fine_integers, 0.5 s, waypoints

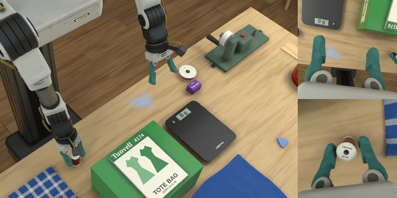R 426 -163 37, 34 2 -94, 5 -100 0, 37. L 481 150 270, 42 -3 -91, -7 -100 0, 72. Camera 949 -476 1149, -38 47 -79, 69 72 9
42621,-16327,3705,-30843,-707,-5404,3733,48086,14979,26953,30483,-1064,6721,7200

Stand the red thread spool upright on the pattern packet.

42657,-16268,3789,-30855,-713,-5437,0,48093,14982,26943,30482,-1062,6719,7200
